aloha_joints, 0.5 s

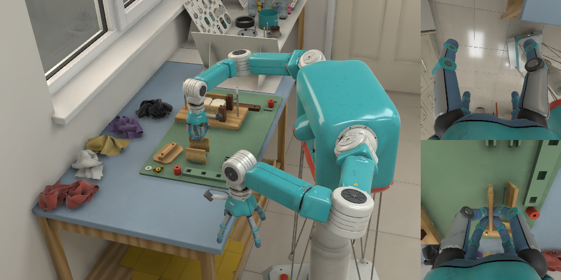R joints 67 51 -58 95 80 -94 31, 493 -234 103, 0 0 -100, 92 40 0, 9, tips 0 -11 122, 11 0 122, 0 11 123, -11 0 123. L joints 66 92 -52 117 -77 93 -18, 384 397 217, 0 0 -100, 51 -86 0, 126, tips 0 73 123, 73 0 123, 0 -73 123, -73 0 123. Torso joints 402. Base. Camera 460 1419 1224, -1 -82 -57, -100 5 -6
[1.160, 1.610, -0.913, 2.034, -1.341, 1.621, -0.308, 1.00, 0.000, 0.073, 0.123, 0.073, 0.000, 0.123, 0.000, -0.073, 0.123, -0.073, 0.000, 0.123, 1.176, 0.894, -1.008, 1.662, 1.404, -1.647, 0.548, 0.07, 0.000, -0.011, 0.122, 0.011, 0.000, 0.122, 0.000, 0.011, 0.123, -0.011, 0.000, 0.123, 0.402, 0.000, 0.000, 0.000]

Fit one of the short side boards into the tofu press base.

[1.160, 1.610, -0.913, 2.034, -1.341, 1.621, -0.308, 1.00, 0.000, 0.073, 0.123, 0.073, 0.000, 0.123, 0.000, -0.073, 0.123, -0.073, 0.000, 0.123, 1.252, 0.929, -0.953, 1.676, 1.487, -1.742, 0.556, 0.00, 0.000, 0.002, 0.114, -0.009, 0.000, 0.109, 0.000, -0.009, 0.110, 0.010, 0.000, 0.109, 0.402, 0.000, 0.000, -0.001]
